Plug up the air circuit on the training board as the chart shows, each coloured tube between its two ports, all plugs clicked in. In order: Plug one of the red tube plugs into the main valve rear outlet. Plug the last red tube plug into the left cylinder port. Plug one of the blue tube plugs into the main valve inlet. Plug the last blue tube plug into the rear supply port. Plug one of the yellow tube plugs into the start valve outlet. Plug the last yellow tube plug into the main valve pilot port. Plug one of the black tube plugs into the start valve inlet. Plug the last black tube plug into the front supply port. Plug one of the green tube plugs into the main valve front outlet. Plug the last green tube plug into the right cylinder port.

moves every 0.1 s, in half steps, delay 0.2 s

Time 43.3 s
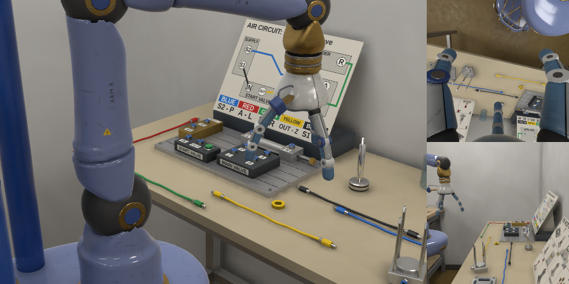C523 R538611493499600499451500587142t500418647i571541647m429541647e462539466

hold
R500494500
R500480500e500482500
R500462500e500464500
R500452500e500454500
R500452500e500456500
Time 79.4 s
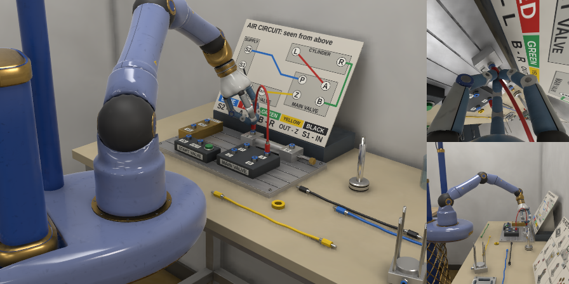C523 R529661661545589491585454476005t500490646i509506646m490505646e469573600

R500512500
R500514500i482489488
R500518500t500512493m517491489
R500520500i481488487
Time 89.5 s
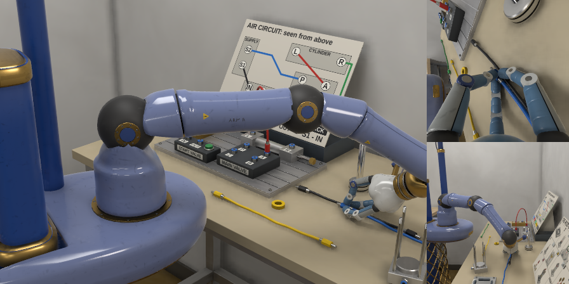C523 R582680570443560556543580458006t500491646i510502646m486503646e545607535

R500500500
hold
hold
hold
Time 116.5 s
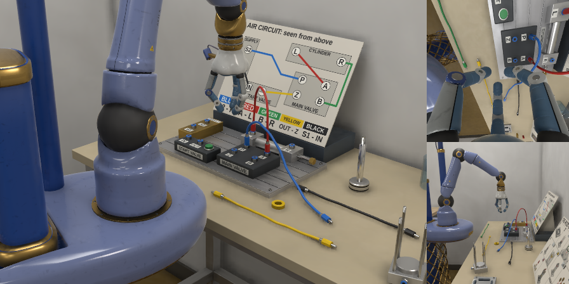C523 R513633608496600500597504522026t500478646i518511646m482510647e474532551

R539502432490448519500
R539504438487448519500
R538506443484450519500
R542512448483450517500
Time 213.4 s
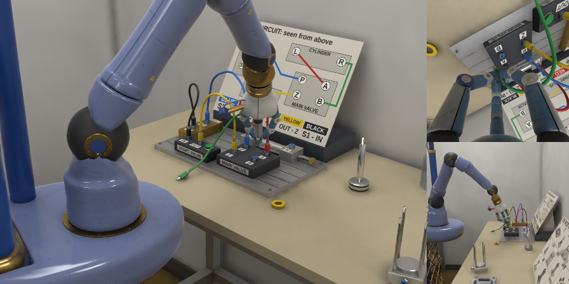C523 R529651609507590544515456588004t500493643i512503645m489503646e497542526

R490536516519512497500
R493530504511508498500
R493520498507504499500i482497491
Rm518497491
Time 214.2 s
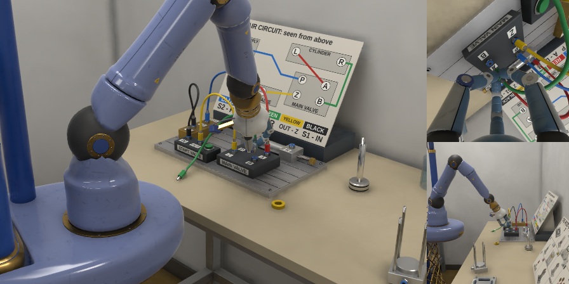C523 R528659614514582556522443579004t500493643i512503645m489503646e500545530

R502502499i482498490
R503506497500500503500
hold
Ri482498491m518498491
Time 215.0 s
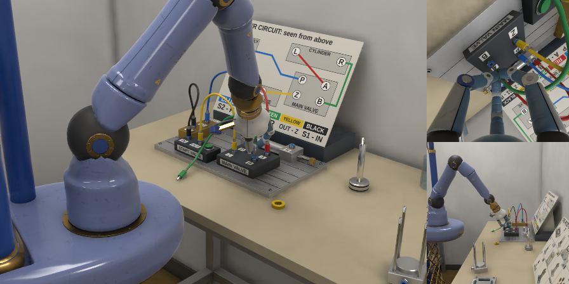C523 R528659614513582556522443579004t500493644i512503645m489503646e501546529

R500512500
R500508500t500500499
R500508500
R500508500
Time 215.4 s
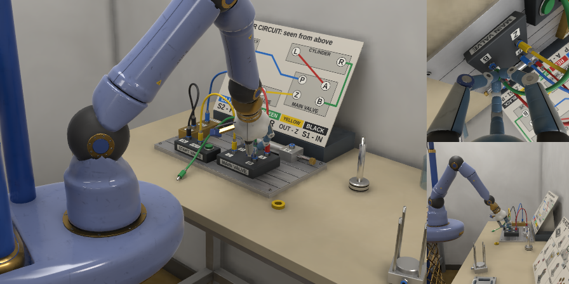C523 R528662614513582556522443579004t500493644i512503645m489503646e502547530

R500506500t500500501
Rt500504498i486495493m515495492
hold
hold
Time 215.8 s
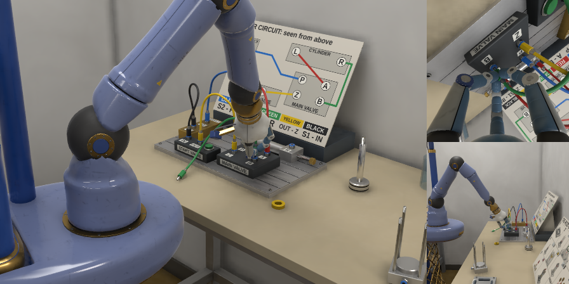C523 R528663614513582556522443579004t500493643i512503645m489503646e503548531

R500504500i485496492
R500506500
R500506500
hold
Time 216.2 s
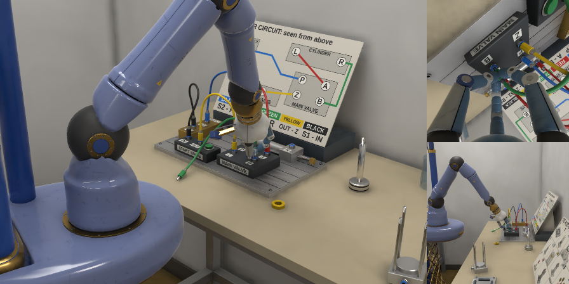C523 R528663614513582556522443579004t500494643i512503645m489503646e503548531

hold
R498508501t500507496i479493487m522492486
R498512501t500509494i477492485m524491484
R497514500t500508495
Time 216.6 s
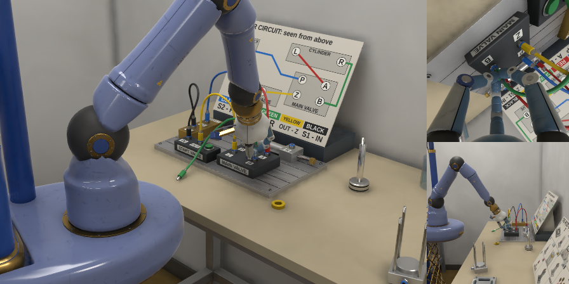C523 R528663614513582556522443579003t500495642i511503645m489503645e503548531

R498516501t500508495i478491486m522491485
R500518500
R501518502
hold
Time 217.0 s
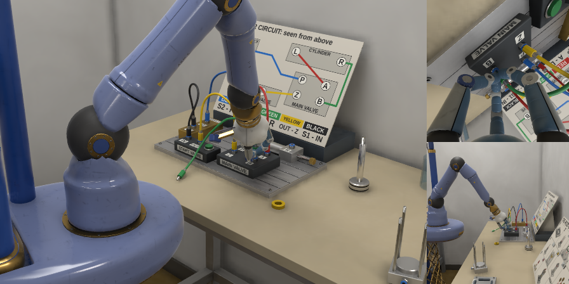C523 R528665614513582556522442579000t500497641i511502644m490502645e504549532

R501510502
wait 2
R501504502t500505497i481493488m520492487
R501498502t500496501i491499495m509499495
R501488502493500501500t500486505i503506501m496506501
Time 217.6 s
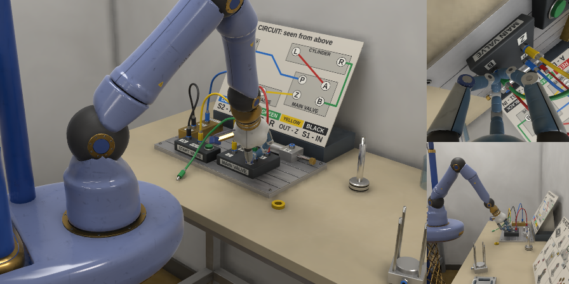C523 R528666614513582556522443579000t500497641i511502644m490502645e504550532

R500476503489500502500t500488505i504506502m496506502
R498466501484500503500t500487504i508509503m492509503
R497466500483500504500i507509503m493508502
R497472500484500503500i504505501m495504500
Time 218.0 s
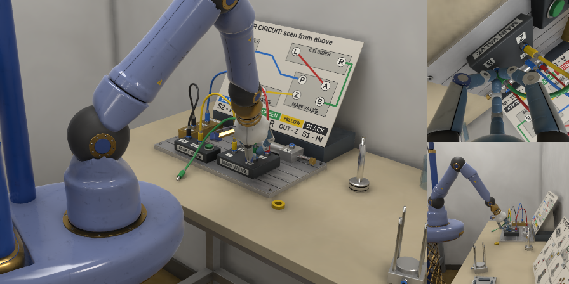C523 R528663614512585551523447582014t500485646i514505645m487506646e500546534

R500478500489500502500t500499500i501501500m498501500
R501486502493500501500i499499499m500499500
hold
R500500500
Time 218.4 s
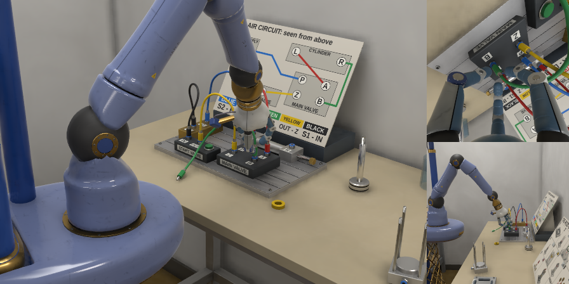C523 R527658613510590543524456587027t500479647i519511647m481511647e495543536

hold
R500502500
R500508503
R501514507
R502520509
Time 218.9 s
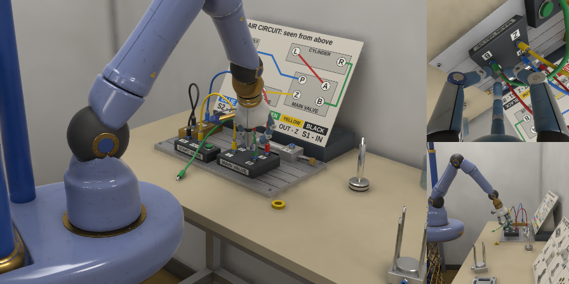C523 R528658614510590542524457587026t500479647i518511646m482510647e495544536

R502522509
R502518506
R503512503
R501506502
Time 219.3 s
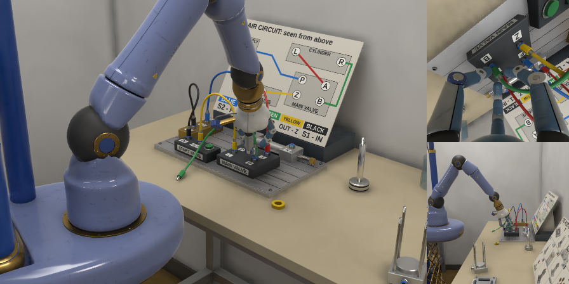C523 R528662615510590542524457587026t500479647i518511646m482510647e497546539

hold
hold
Rt500503500i498499500m503498500
Rt500505500i496498500m505497500
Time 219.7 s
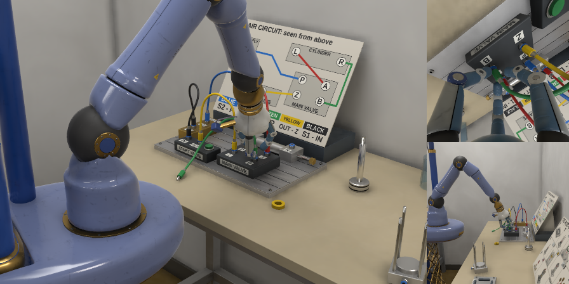C523 R528663616510590542524457587026t500479647i518511646m482510647e497547540

Rt500505500i496498500
Rt500505500i496498500m505497500
Rt500505500i496497500m505497500
Rt500505500i496497500m505497500
Rt500499500i498499500m501500499
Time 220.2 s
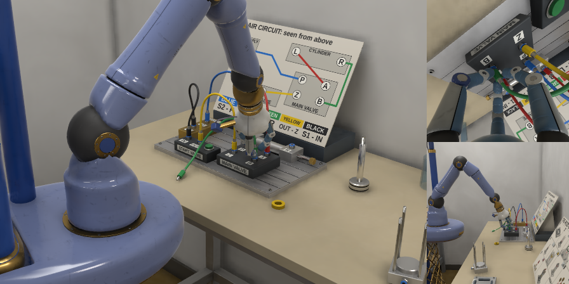C523 R528663616510590542524457587014t500485647i514508646m487507647e497547540

Rt500507496i492496495m509495494
Rt500513493i485491490m517490489
Rt500518490i480489486m522487485
hold
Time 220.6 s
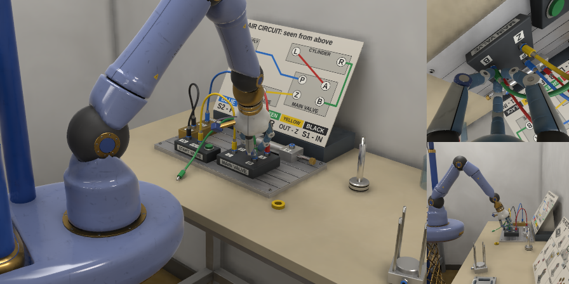C523 R528663616510590542524457587011t500487647i512507646m489506647e497547540

Rt500515493i483491490m518490489
Rt500515492i482490489m520489488
R500494500t500516491i481490488m520489487
R500490500i482490488
R500488500m519490487
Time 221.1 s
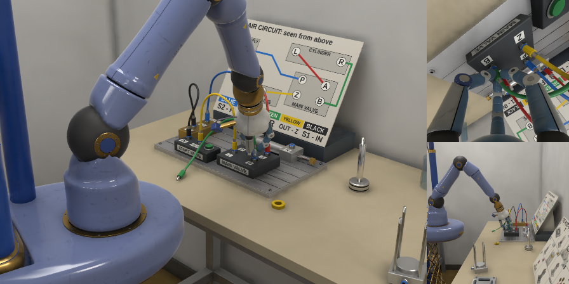C523 R528663615510590542524457587009t500487646i512506646m490505646e497547540

R501486502
R501488502t500515492i482491489m518489488
R500490500
R500490497
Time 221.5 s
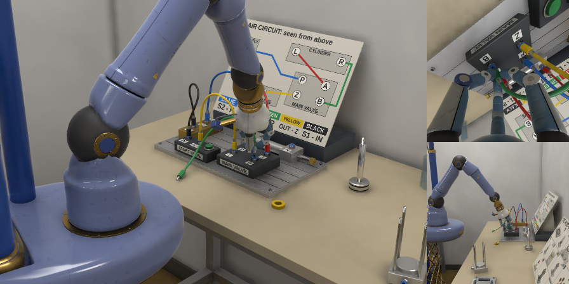C523 R528661616511590542524457587009t500488646i512506645m490506646e496546539

R502492499
hold
R500498500
hold
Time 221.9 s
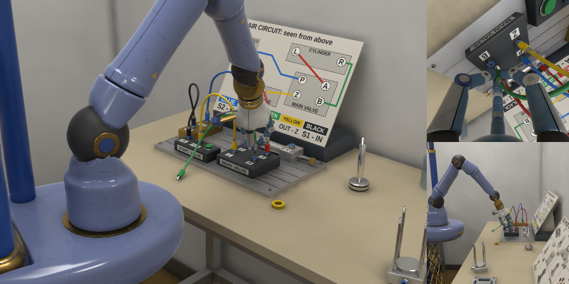C523 R528659616510590542524457587009t500488646i512506646m490506646e496545538

hold
hold
R501504502494500502500
R503508500488500505500
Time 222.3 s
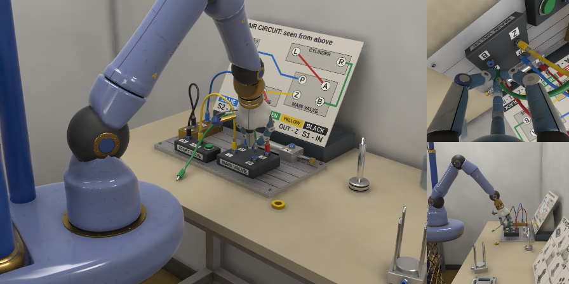C523 R528659615510590542524457587009t500488646i512506646m490506646e496545538

hold
hold
hold
hold
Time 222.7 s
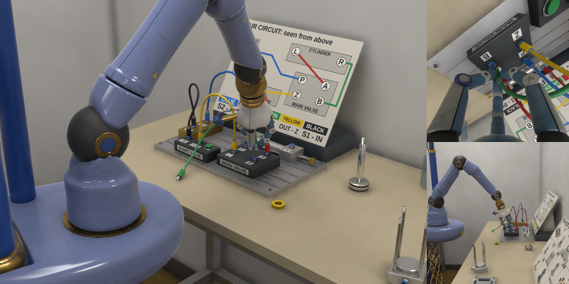C523 R529660616508592537524462589009t500488646i512506646m490506646e496546540

hold
R500502500
R498506501
R498508501
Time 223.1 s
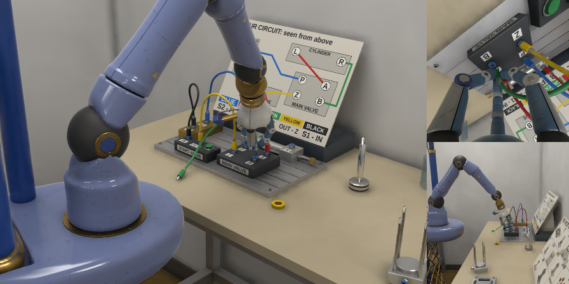C523 R529660615509592537524462589009t500488646i512506646m490506646e496546540

R499508498
R499508498
R500508500i482492489m517489488
hold
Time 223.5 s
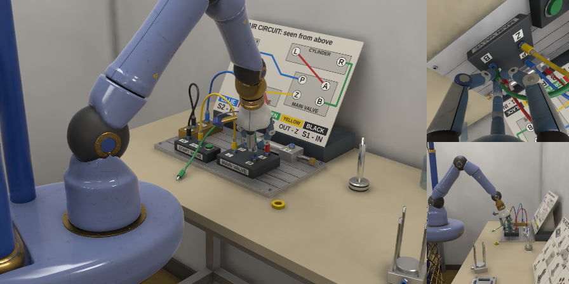C523 R528662615509592537524462589009t500488646i512506646m490506646e496547541

hold
hold
hold
hold
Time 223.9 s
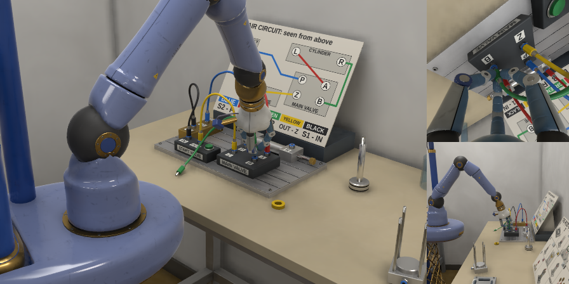C523 R528663615509592537524462589009t500488646i511506645m490506646e496547541

hold
R498502501
R498506501t500519489i477489485m522486484
R498510501t500520488i476488483m524485482
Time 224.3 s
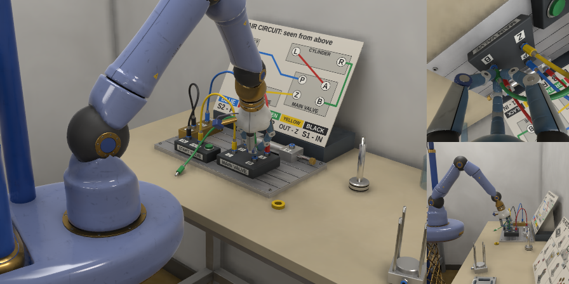C523 R528663615509592537524462589009t500488646i511506645m490506646e496547541

R498514501
R498516501i476488483
R497518500
R500520500498500501500
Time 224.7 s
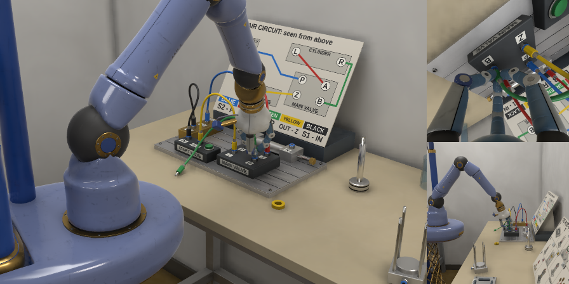C523 R528664615509592538524461589008t500489645i511507645m490506646e497547542

hold
hold
R498502501
R498496501
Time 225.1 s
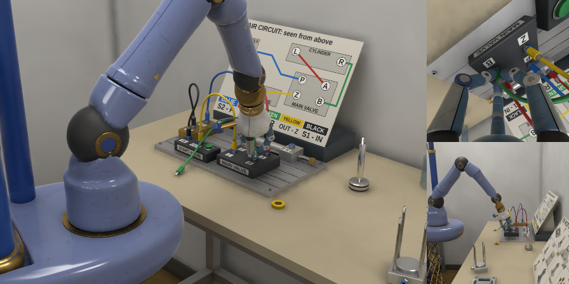C523 R528665615509592537525462589008t500489645i511507645m490506646e497548542

R498494501
hold
hold
hold
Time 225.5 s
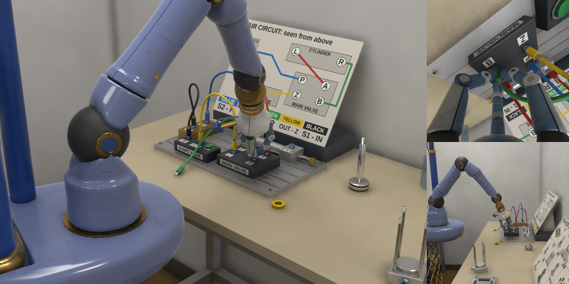C523 R528665615508593537525462589008t500488646i511507645m490505646e497548542

R500492500
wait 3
R498504501
R498512501i476487483m525487482
R498512501
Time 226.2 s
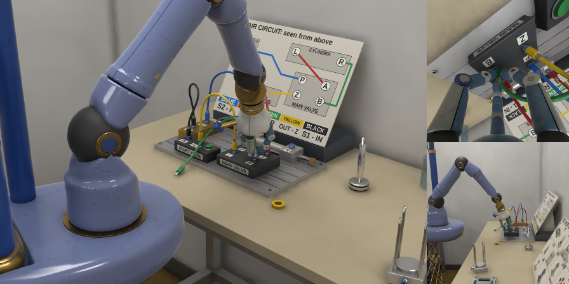C523 R528665615508593537525462589008t500488646i511507645m490505646e497548542

R498510501t500514492i481490488m519489487
R498504501t500505498i493496497m507496497
R499500498t500499500i501500500m500499500
R499500498t500499500m499500500
Rt500498500i501501500m499500500
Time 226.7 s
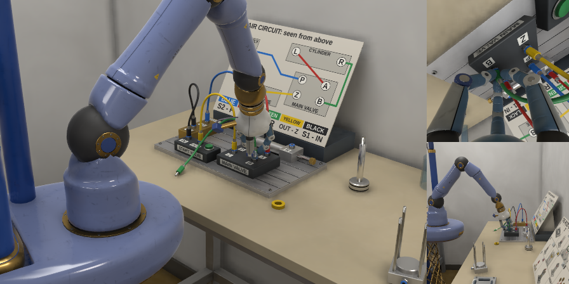C523 R528665615509592537525462589009t500488646i512507646m489506647e497548542

Rt500498499i501501499m498500499
Rt500494500i505503500m494503499
Rt500493500i506503500m493504499
Rt500495501i504502501m495504500
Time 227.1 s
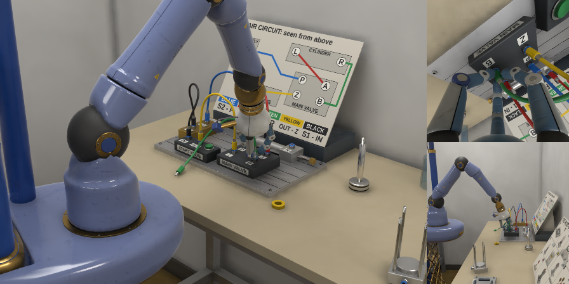C523 R528665615508593537525462589016t500484645i514509645m486507646e497548542

R500496500m498502501
R500482494t500499501
R498462489500502500500i501500500
R483446477496504501500i500499500
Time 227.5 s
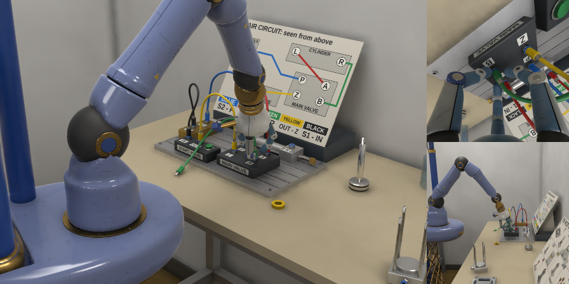C523 R528664615508593537525462589027t500479646i518511646m481511647e497547541

R463438469487506500500
R433446455476510500500
R408460445466516500500
R395478448457520502500
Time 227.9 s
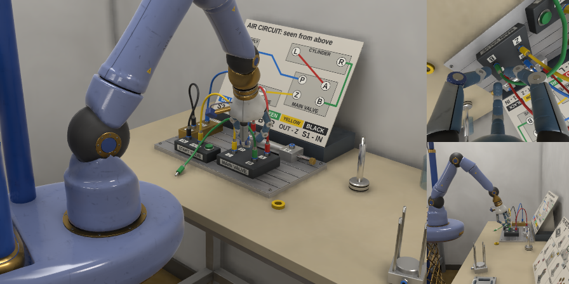C523 R521652608510595529529469591027t500479647i518510646m481511647e484538538

R394492465451522505500
R403506507449522505500
R414516550448520507500
R427530587450518509500
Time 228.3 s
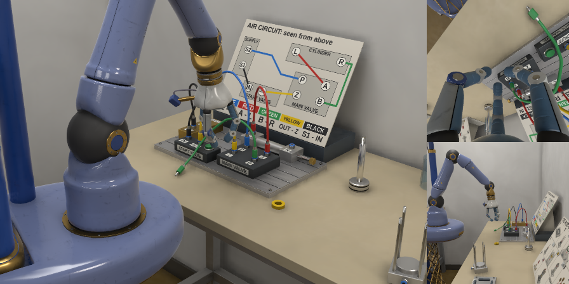C523 R500650601510599497543498590027t500479647i518510646m481511647e471536544

R440538602455516509500
R451542600461514510500
R461542586467512510500
R470546560474508509500
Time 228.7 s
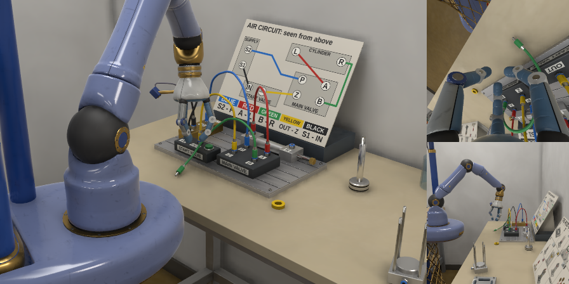C523 R486656619501593464552530580027t500479647i518510646m481511647e474557572

R477550535480506507500
R489546512487504503500
R497536500493502504500
R500520494
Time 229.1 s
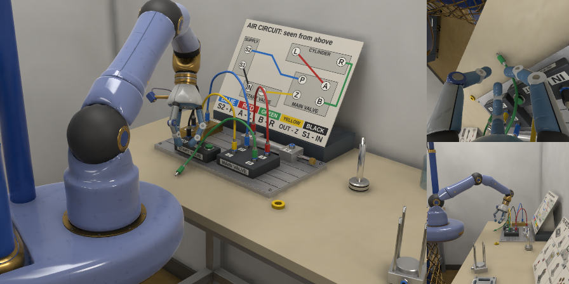C523 R481666627495586450554545571027t500479647i518510646m481511647e473577585

R500506497500500500500
hold
hold
R498510494
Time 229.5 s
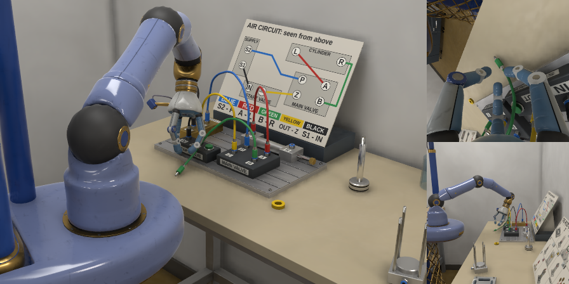C523 R481668627494586449554546571027t500479647i518510646m481511647e474579586

R494520487
R493528480498498501500
R495532478
R496532480500498500500
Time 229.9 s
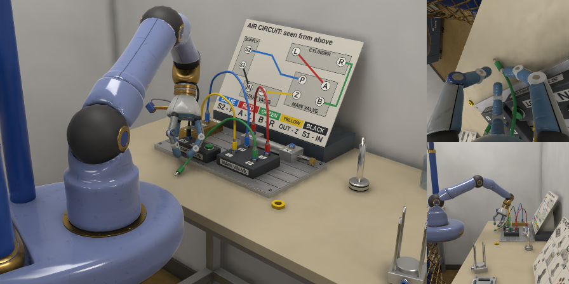C523 R480672624494585448553546571027t500479647i518510646m481511647e474579586

R497526484500498500500
R498520489
R499514493
R499508496
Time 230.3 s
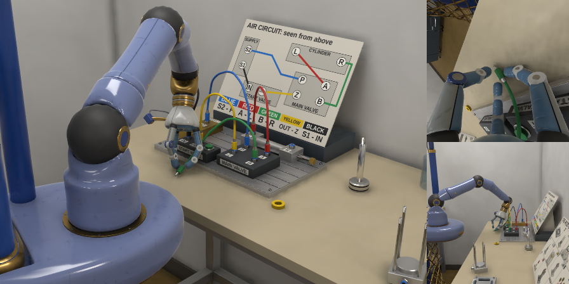C523 R480677621495585448552547571027t500479647i518510646m481511647e474579586

hold
Ri501501501
Rt500503500i499501501m503498500
Rt500505500i497499501m505497500
Rt500505500
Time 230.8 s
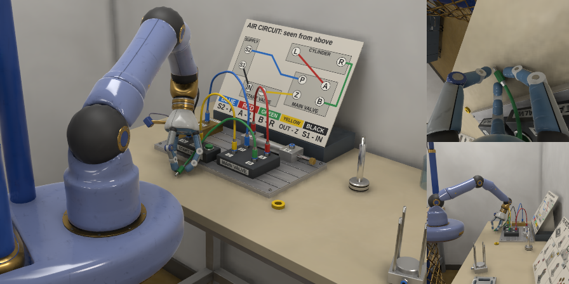C523 R479678620495585448552547571025t500479647i517509646m482510647e474579586

Rt500505500i497498501m505497500
R500500500t500505500i496498500m505497500
Rt500505500i496498500m505497500
Rt500501499i498499499m503499498
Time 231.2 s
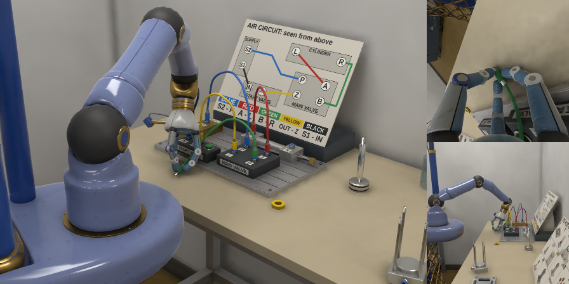C523 R479679620495585448552547571014t500486647i514507647m487507647e474579586

Rt500504497i493497496m508496495
Rt500508495i487494492m513493492
Rt500510495i484493491m515492491
Rm515493492
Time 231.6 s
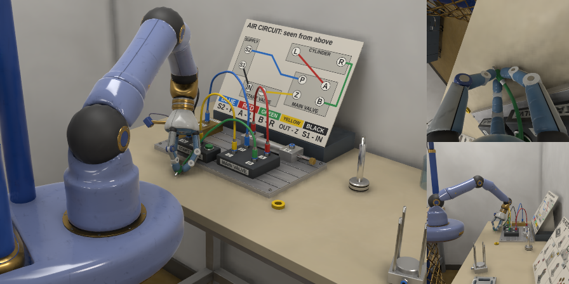C523 R479679620495585448552547571009t500489645i513506646m488505646e474579586

Rm515494492
hold
Rt500507497
hold
R500496500
R500480500502498499500
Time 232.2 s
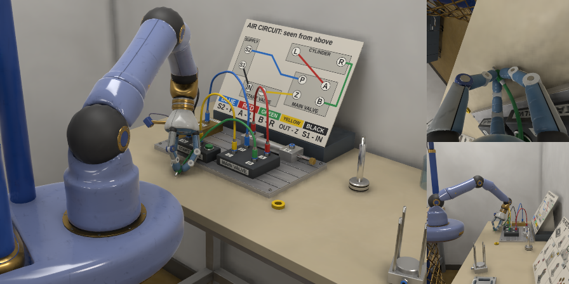C523 R479679620495585448552547571008t500490645i512505646m489505646e474579586

R500460497504496499500
R503432492506494498500
R507412484506494498500e502428459
R514392467510490497500
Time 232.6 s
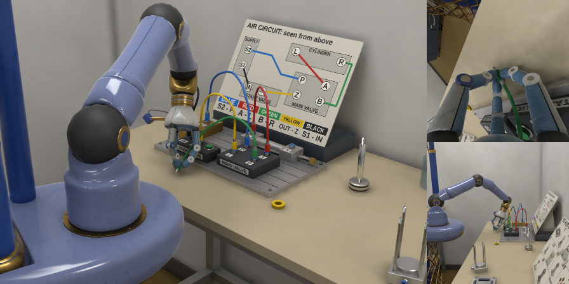C523 R480673620496586450551545573008t500490645i512505646m489505646e473572583

R521382448515486495500t500507496i484494491m515495492
R530382430516484494500
R536392422517482496500
R545404414520478496500
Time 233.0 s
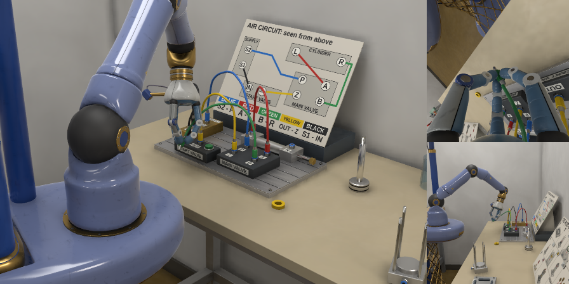C523 R483651612503591458546536581008t500491645i512505646m489505646e472550566

R551416406520478496500
R564428406521476497500
R581442413521476497500t500506497i483495491m516495492
R601460424523476499500
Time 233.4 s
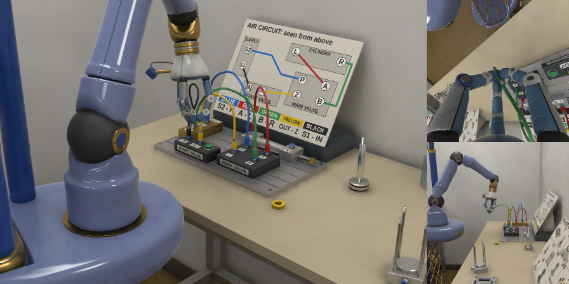C523 R493632595511596474534521592007t500491645i512505646m489505646e466532538

R614478439523476499500m516496492
R624490460523476502500t500505497
R626496479523476502500
R631500506523474502500m516495491
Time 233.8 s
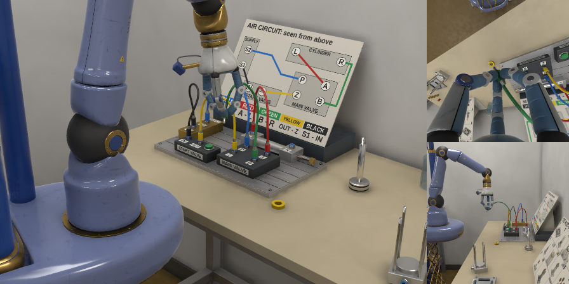C523 R514625581514599493517504598007t500491644i512506646m489506646e463528525

R629500531524474503500
R622498556524476503500i482495491
R611494574525476505500t500504498
R593498594525474505500i483496491
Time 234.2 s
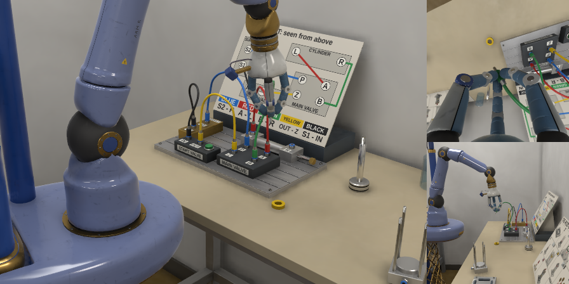C523 R541624584510599511499489599007t500491644i512505646m489506646e478533529

R578508610525474508500
R553530618525472510500m517496491
R531552619525472510500i482496490
R504574610525474510500
